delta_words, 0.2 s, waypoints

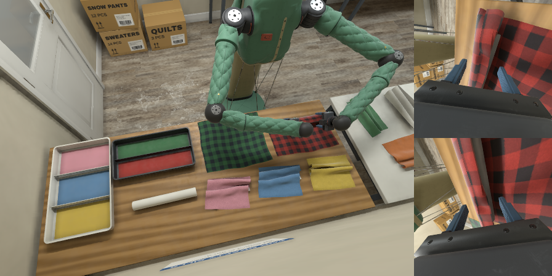R 519 1211 665, -12 81 57, 17 58 -80, 70. L 734 1211 709, -12 81 58, 17 59 -79, 70. Base. Camera 1272, 1 90 43, 100 -1 0

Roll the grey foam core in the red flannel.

R right 1 up 3 near 1 tipnear 4 tipright 1 open 1 L up 4 near 1 tipnear 4 tipright 1 B500500500
